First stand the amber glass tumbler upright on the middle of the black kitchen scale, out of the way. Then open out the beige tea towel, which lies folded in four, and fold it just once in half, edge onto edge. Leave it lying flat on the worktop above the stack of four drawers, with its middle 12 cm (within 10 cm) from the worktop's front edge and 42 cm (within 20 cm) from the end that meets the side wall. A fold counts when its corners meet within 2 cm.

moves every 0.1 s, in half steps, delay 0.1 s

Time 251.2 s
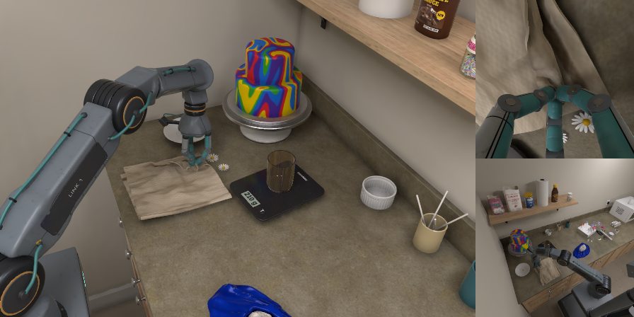C539 R473706508495598480560519578012t500485647i512507646m489507646e439626453

Rt500489499i511507500m488506500
Rt500496500i504503500m496503500
hold
hold
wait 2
R497490505514500497500
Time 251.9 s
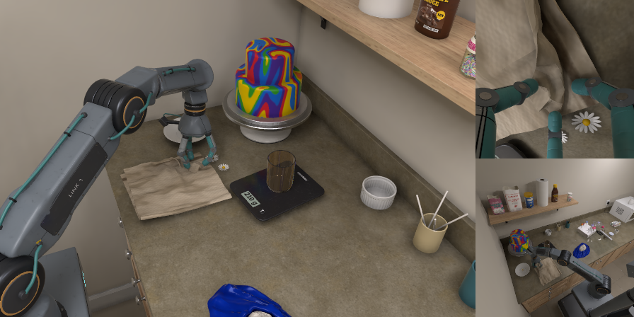C539 R473706508495598480560519578045t500470647i527516647m474516647e439626453

R495478507525500495500
R492458500533500493500
R490446490531500494500
R491454487522502496500
R496472491512502498500
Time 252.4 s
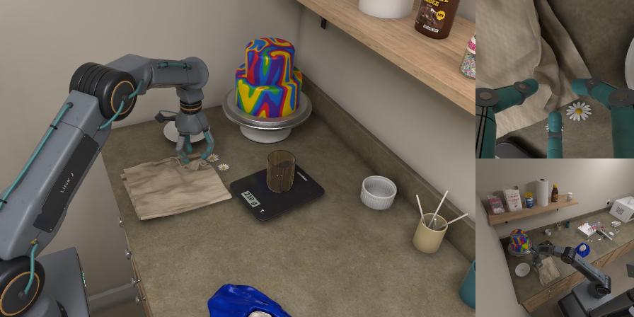C539 R472699508499600498560502580045t500470647i526516647m474516647e436610445

hold
R499496496502500500500
hold
R500496498
hold
